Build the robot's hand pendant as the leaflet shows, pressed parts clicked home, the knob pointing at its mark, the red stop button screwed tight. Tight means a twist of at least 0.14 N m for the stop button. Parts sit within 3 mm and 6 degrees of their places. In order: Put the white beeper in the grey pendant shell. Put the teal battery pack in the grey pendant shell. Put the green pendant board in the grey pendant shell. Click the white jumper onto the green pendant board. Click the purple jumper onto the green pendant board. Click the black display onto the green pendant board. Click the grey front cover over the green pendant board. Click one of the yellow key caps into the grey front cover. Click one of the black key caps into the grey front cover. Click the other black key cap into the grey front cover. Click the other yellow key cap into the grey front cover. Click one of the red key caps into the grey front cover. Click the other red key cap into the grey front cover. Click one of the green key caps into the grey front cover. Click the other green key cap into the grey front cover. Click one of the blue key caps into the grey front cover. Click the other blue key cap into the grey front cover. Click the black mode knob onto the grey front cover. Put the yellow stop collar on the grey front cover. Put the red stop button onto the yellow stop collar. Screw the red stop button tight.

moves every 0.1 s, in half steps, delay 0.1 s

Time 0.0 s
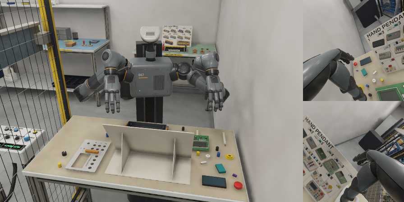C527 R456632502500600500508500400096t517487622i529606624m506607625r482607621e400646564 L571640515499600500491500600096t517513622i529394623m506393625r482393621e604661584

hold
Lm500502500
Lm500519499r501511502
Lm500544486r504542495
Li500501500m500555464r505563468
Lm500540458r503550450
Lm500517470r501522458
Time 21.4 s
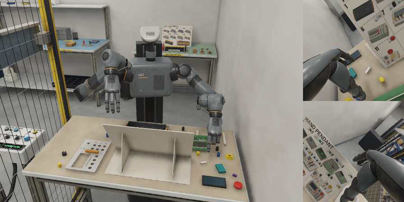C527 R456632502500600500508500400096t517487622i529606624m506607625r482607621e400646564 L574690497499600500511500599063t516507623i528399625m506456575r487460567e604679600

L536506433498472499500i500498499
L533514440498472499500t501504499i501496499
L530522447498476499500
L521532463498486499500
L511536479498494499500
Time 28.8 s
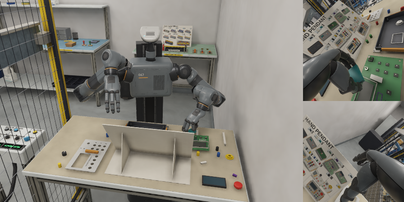C527 R456632502500600500508500400096t517487622i529606624m506607625r482607621e400646564 L550690528500600500578500563049t516488623i526422624m506422625r486458556e609681612

L438504536500530500500
L441502535502530501500
L439500534502530501500t503480497r500499500
L437502534499530502500
L436500535499530502500
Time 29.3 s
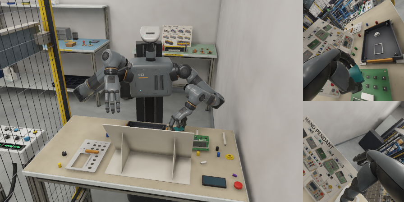C527 R456632502500600500508500400096t517487622i529606624m506607625r482607621e400646564 L533691538500600501593500538049t517488623i526422624m506422625r486457556e606682607

L438500536500530500500
L438500536500530500500
L438502536502530501500
L438502536502530501500
L438504536500530500500
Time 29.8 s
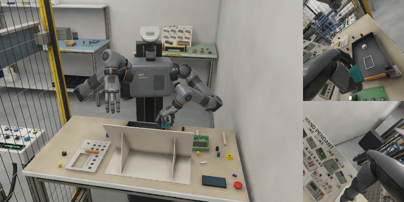C527 R456632502500600500508500400096t517487622i529606624m506607625r482607621e400646564 L516691548500600501599500510049t518488624i526422624m506422625r486457556e600683599

L445508535499530502500
L453514532499530502500
L465528524500522500500
L476544516502510501500
L488554508e495524522
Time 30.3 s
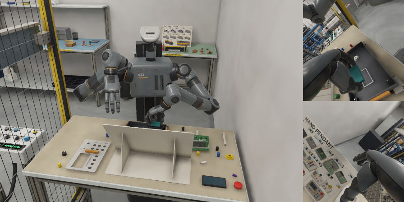C527 R456632502500600500508500400096t517487622i529606624m506607625r482607621e400646564 L502695556500600500599500484049t518488624i526422624m506422625r486457556e593685592

L495556502
L500546500
L501530498
L500516500
L500506500
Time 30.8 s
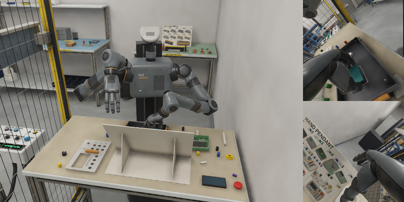C527 R456632502500600500508500400096t517487622i529606624m506607625r482607621e400646564 L500708557500600501599501483049t518488624i526422624m506422625r486457556e593689597

hold
Lt501480497i499510499
hold
L499500502498502499500
hold
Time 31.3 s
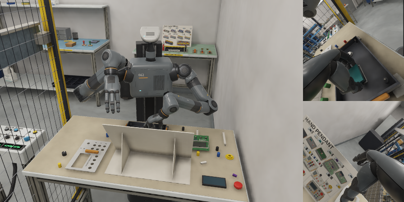C527 R456632502500600500508500400096t517487622i529606624m506607625r482607621e400646564 L500709557500600501599501483049t517488624i526422625m506422625r486457556e593689597

L499502502500502500500
L499504502
hold
L500504500
L501506498
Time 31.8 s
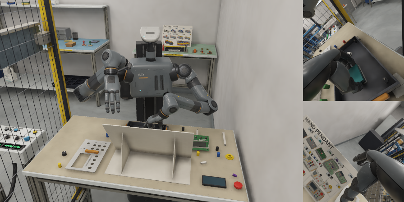C527 R456632502500600500508500400096t517487622i529606624m506607625r482607621e400646564 L500709558500600501598500482049t517488624i526422625m506422625r486457556e593689597

L503506499
L502506501
L502508501
hold
L502508501
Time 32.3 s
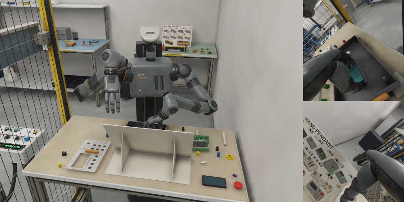C527 R456632502500600500508500400096t517487622i529606624m506607625r482607621e400646564 L500710557499600500598501482049t517488624i526422625m506422624r486457556e593689598

hold
hold
L502504501
L501504503
hold
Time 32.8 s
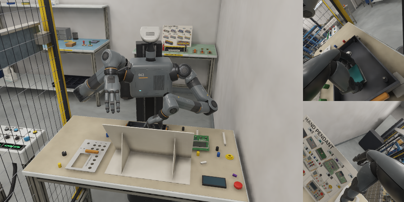C527 R456632502500600500508500400096t517487622i529606624m506607625r482607621e400647564 L500710557499600500598501482049t517488623i526422625m506422624r486457556e593690598

L501506503
hold
hold
L501502503
L501500503t500480498
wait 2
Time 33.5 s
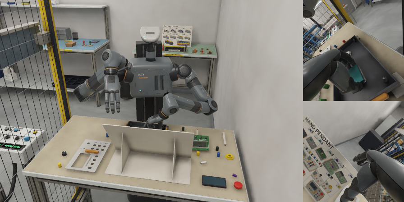C527 R456632502500600500508500400096t517487622i529606624m506607625r482607621e400647564 L500710558499600501598501482049t517488624i526422625m506422624r486457556e593689598

hold
L502502501
L502504501
L500506500
hold
Lt502480497m500509499
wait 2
L503502499501498498500
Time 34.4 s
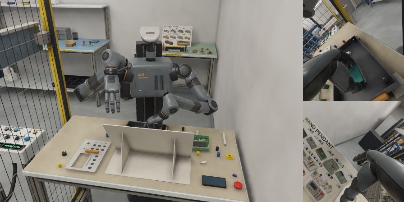C527 R456632502500600500508500400096t517487622i529606624m506607625r482607621e400646564 L500710558499600501598501482049t516488624i526422625m506422624r486457556e593689598

L503498499501496498500
L503498499
hold
L500500500
L500502500
L500506500t503480497
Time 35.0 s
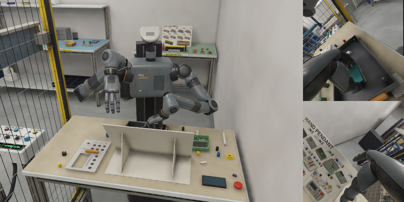C527 R456632502500600500508500400096t517487622i529606624m506607625r482607621e400646564 L500710558500600501599500483049t516488624i526422625m506421625r486457556e594689598

L500508500
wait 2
L500504500
L500502500
L497502501
hold
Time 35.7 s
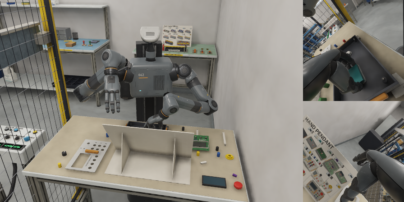C527 R456632502500600500508500400096t517487622i529606624m506607625r482607621e400647564 L500710558500600501599500483049t517488624i526422625m506422625r486457556e594689598

hold
L500504500
L500506500
L499508502
hold
hold
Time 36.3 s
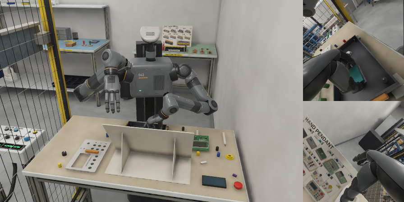C527 R456632502500600500508500400096t517487622i529606624m506607625r482607621e400646564 L500710558499600500599501483049t517488624i526422625m506422624r486457556e593690598

L502506501
L502502501
L503502499
L503504499
L503506499
L503508499
hold
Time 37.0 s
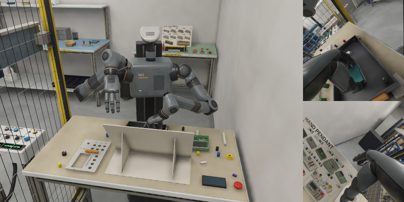C527 R456632502500600500508500400096t517487622i529606624m506607625r482607621e400646564 L500710558499600501599501483049t517488624i526422625m506422624r486457556e594689598

hold
L500504500t502470494i499515497m500513497
L500500500t502473495i499513498m500512498
Lt501491499i500504499m500504499
Lt500501500i500499500m500499500
Lt500502500i500498500m500499500
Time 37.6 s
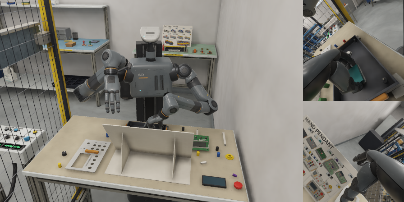C527 R456632502500600500508500400096t517487622i529606624m506607625r482607621e400647564 L500710558500600501599501483050t517488624i526422625m506422625r486457556e594689598

Lt500502500i500498500m500498500
Lt500502500i500498500m500498500
Lt500505500i501494500m500494500r500501502
Lt500504500i501494500m500493500r500501505
Lt500502500m500495500r500501505
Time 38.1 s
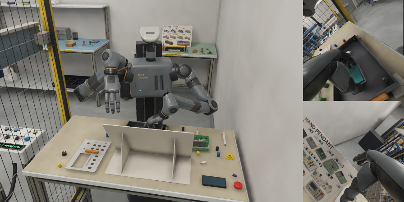C527 R456632502500600500508500400096t517487622i529606624m506607625r482607621e400646564 L500710558500600501599500483058t517492624i527417625m506418625r486457557e594689598

Lr500501505
L500498500r500501505
L500492500r500501504
L503486499t500498500i500502500m500502500r500501503
L501484498t500495500i500503500
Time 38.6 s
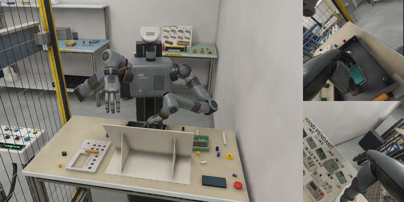C527 R456632502500600500508500400096t517487622i529606624m506607625r482607621e400646564 L500710558500600501599500483065t517494624i527413625m506413624r487459565e594689598

L501484498t500498500i500501500
L498488499
hold
L499500502
Lt500498500i500503500m500503500
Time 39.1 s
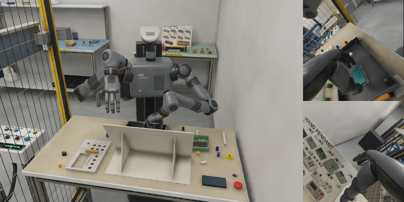C527 R456632502500600500508500400096t517487622i529606624m506607625r482607621e400646564 L500707557500600501599500483060t517491624i527415625m506415625r487460566e593688596

Lt500492500i499509500m500508500
Lt500488500i499512500m500512500
Lt500489500i499512500m500512500
Lt500490500i499512500m500512500
Lt500491500i500505500m500505500
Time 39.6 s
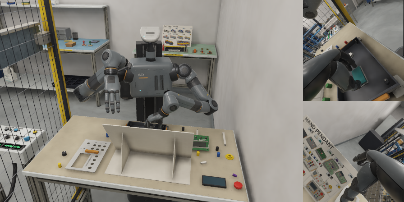C527 R456632502500600500508500400096t517487622i529606624m506607625r482607621e400646564 L500707557500600501599500483035t517480624i526428625m506428625r487460566e593688597

Lt500497500i500504500m500505500
Lt500496500
Lt501495499i500504499m500504499
Lt500499500i500501500m500501500
Lt500499500
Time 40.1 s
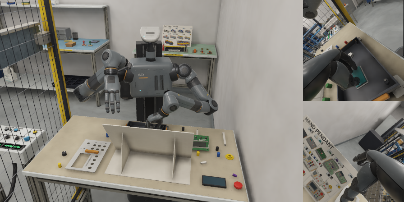C527 R456632502500600500508500400096t517487622i529606624m506607625r482607621e400646564 L500707557500600501599500483019t517471623i525435624m506435624r487460566e593688597

Lt500501500
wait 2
L500506500
L500510500
L500512500
L500510500
L500510500
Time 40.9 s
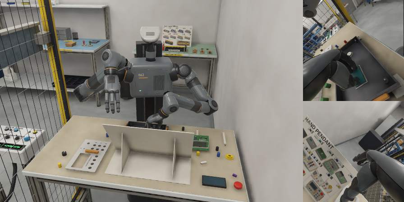C527 R456632502500600500508500400096t517487622i529606624m506607625r482607621e400646564 L500708557500600501599500483021t517472623i525435625m506435625r487460566e593689597

L500514500
L500518500
L500522500m500499500
L501524498t500499501
L501528498t500498501i500498501
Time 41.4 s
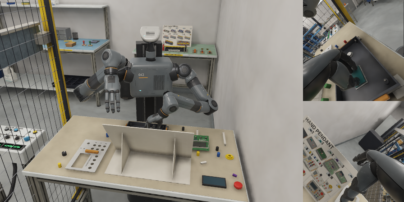C527 R456632503500600500508500400096t517487622i529606624m506607625r482607621e400646564 L500708557500600500599500483021t517473623i525436624m506435624r487460566e593689597

hold
hold
Lt500498500
hold
L503528499t499497500i500497501
R500494496e500490500 L503520499e500504520
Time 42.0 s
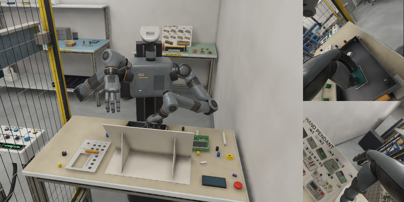C527 R456632503500600500508500400096t517487622i529606624m506607625r482607621e400647564 L500708557501600500599499483021t517473624i525436625m506434625r487460566e593689597

R500480496e500478500 L503506499e500490520
R500464496e500464500 L501488498i500497500e503472514
R501452498e501454498 L500464500e502460505
R499446502e502450496 L499446502t500501500i500500499e500456500
R499450502e501454498 L499448502t501502500i500502500e500456500
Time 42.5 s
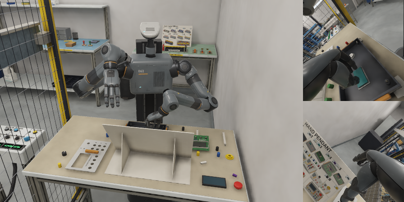C527 R456623502500600500508500400096t517487622i529606624m506607625r482607621e400639563 L500703557500600501599500483020t516470624i525433625m506434625r487460566e593683598

R500456500e500456500 L500454500e502456501
R500460500e499458502 L501460498e502456501
R500460500e499460502 L501460498e501458503
R500458500e500458500 L500458500e501458503
R499458502e500458500 L499458502e502458501
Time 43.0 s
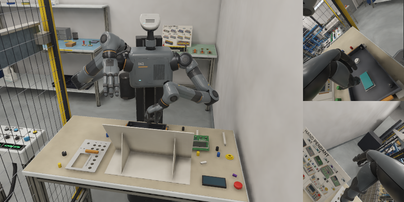C527 R456611502500600500508500400096t517487622i529606624m506607625r482607621e400627563 L500691557500600501599500483021t517472624i525435625m506434625r487460567e593671598

R499462502e497460501 L499462502e502460501
R500470500e497466503 L500470500e502462505
R500486500 L500484500
hold
hold
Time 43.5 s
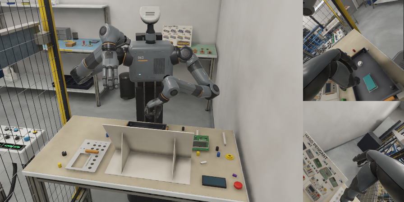C527 R456604502500600500508500400096t517487622i529606623m506607625r482607621e400618564 L500683557500600501599500483021t517472624i525435625m506434625r487460567e593661599

hold
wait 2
Lt500502500i501497501m500502499
Lt499512502i501485503m500511491
Lt500527501i503472501m500521474
Lt500534498i503467498m500517464
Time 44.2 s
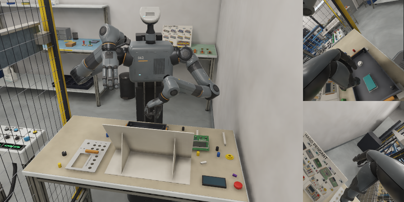C527 R456603502500600500508500400096t517487622i529606623m506607625r482607621e400618564 L500683557500600501599500483025t517476625i526429627m506438622r487460567e593662598

Lt500528496i502476496m500507465
Lm500502478
Lt500507498
Lm500501496
hold
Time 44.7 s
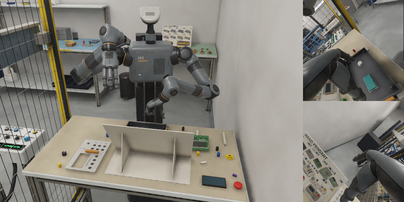C527 R456603502500600500508500400096t517487622i529606623m506607625r482607621e400618564 L500683557500600501599500483068t516512622i529398625m506456577r487460567e593662598

Lt500496501i500499500
L503500499500496500500t500487502i499505500
L508502497500492500500t500482501i499511500
L516502494500486500500t500485501i499512500
L522502490500478500500t500488500i499511500
L526504490500472500500t500488500i499512500
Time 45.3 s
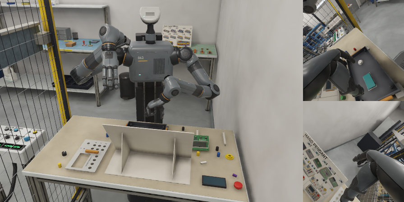C527 R456604502500600500508500400096t517487622i529606623m506607625r482607621e400618564 L502683556500600501599500489047t517496624i528409625m506456575r487460567e594662600

L528504491500470500500t500485500i499511500
L529504489500470500500i499511500
L532504488498470499500t500502500i500501500
L530504487498470499500t501493498i499511498m500500498r500500499
L530504487500470500500t500502500i500502500m500500499r500500501
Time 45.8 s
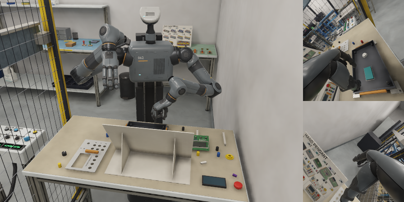C527 R456603502500600500508500400096t517487622i529606623m506607625r482607621e400618564 L510684553500600501599500517024t517480624i526424625m506456575r487460567e599662609

L527504488500470500500t500495499i499508499m500500498r500500499
L525504487500470500500t500504501i501496501m500500501r500500501
L527502488500470500500t500505500i501495500
L529502489498470499500t500502500i500497500
L532502488498470499500t500505500i501495500
